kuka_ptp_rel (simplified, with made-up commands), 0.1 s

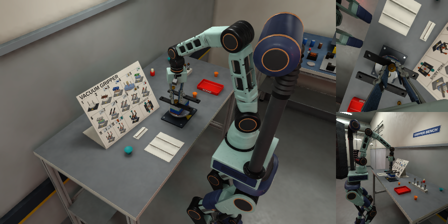R joints -24 12 -35 117 8 54 33, 422 -58 994, 0 0 -100, 75 66 0, 25. Torso joints 329. Base. Camera -143 887 1857, 41 -63 -65, -84 -55 0

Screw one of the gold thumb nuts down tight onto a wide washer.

PTP_REL {A1 -1.40, A2 0.22, A3 -1.63, A4 0.02, A5 0.48, A6 0.05, A7 12.44}
GRIP(0.3)
